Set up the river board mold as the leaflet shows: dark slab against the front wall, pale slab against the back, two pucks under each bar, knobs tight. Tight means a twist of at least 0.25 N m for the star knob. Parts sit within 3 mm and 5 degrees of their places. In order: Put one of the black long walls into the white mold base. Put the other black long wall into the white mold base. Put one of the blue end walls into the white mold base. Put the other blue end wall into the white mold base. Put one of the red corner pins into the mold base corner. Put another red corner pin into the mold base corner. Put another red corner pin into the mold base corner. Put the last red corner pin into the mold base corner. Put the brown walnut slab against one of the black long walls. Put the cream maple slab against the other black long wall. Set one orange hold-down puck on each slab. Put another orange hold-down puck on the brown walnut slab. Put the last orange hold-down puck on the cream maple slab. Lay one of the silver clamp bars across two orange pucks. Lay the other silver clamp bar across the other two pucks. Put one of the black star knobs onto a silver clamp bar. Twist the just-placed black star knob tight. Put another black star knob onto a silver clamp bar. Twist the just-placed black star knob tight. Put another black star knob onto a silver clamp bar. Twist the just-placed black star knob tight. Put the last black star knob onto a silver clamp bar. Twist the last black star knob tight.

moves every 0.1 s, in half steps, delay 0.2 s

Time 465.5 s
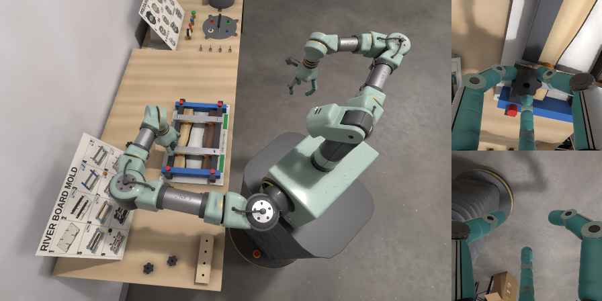C564 R583705429499600500591501541064t500460647i535520647m465520646e654650428 L438723364499600500572500569028t500522646i519489646m481489646e433652294

L499498497500592500500
L499498497500576500500
L499498497500548500500
hold
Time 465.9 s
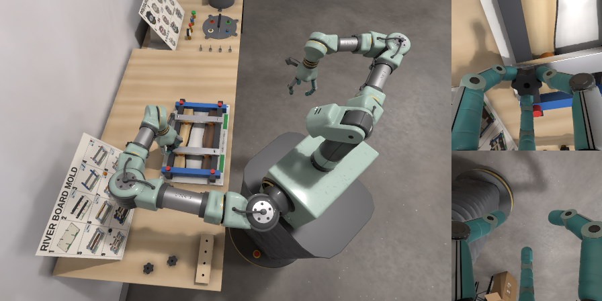C564 R583705429499600500591501541064t500460647i535520647m465520646e654650428 L438723364500600500598500517028t500522646i519489646m480489646e434650294

hold
hold
hold
L499498497500506500500t500479490i476516485m526513484
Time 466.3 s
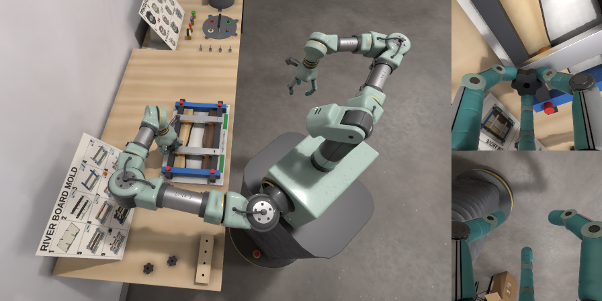C564 R583705429499600500591501541064t500460647i535520647m465520646e654650428 L438723364500600500600500496028t500522646i519489646m480489646e434650295

L499500497500514500500t500470482i466522473m537519472
L499500497500524500500t500469481i465522472m537520471
L499500497500528500500
L499498497500530500500
L499498497500530500500
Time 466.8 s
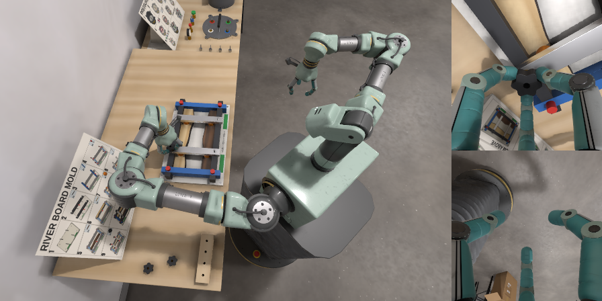C564 R583705429499600500591501541064t500460647i535520647m465520646e654650428 L438723364500600500599500488027t500521646i519490646m481489646e434650295

L499498497500532500500
L499500497502532501500
L499500497500532500500
L499500497500530500500
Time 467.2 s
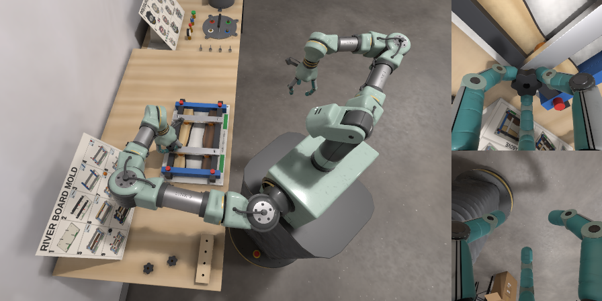C564 R583705429499600500591501541064t500460647i535520647m465520646e654650428 L438723364500600500596500474027t500521646i519490646m481489646e434649295

L499500497500530500500
L499500497500530500500
L499498497500532500500
L499498497500532500500
